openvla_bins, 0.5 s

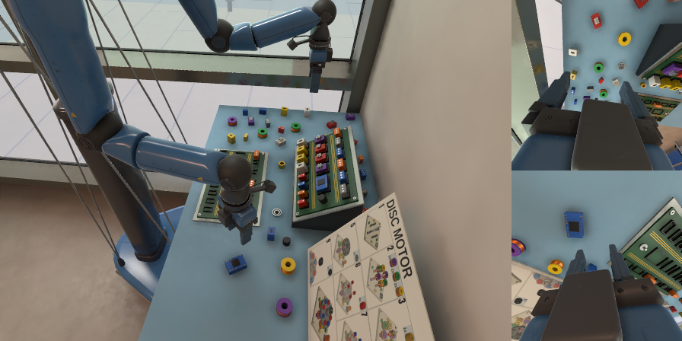R -43 159 802, 1 69 72, -63 -56 54, 46. L 202 -312 1078, 0 70 71, -10 71 -70, 94. Base. Camera 761, 0 -70 -72

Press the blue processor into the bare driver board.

122 170 113 127 156 156 125 128 128 128 128 128 128 255 128 128 128
